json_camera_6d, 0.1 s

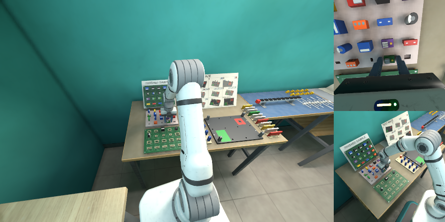R 11 76 870, 0 75 67, 99 -7 9, 36. Camera 1470, 0 -75 -67
{"arm": {"position": [0.011, 0.076, 0.870], "rotation": [-0.112, -0.663, 0.740, 0.994, -0.071, 0.087], "gripper": 0.036}}

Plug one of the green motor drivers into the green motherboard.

{"arm": {"position": [0.011, 0.078, 0.873], "rotation": [-0.112, -0.664, 0.739, 0.994, -0.071, 0.087], "gripper": 0.036}}
